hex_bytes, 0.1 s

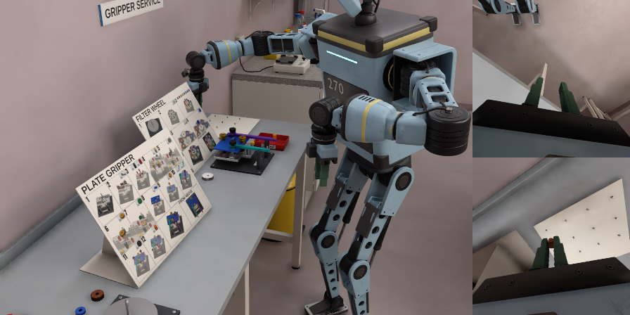R -179 709 1949, 0 100 1, 57 -1 82, 10. L 237 655 1183, 0 100 0, 16 0 -99, 33. Base. Camera 828, -1 44 90, 100 1 0

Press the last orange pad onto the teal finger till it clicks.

7018217778038087F2FFD800800800800800800B36800800800
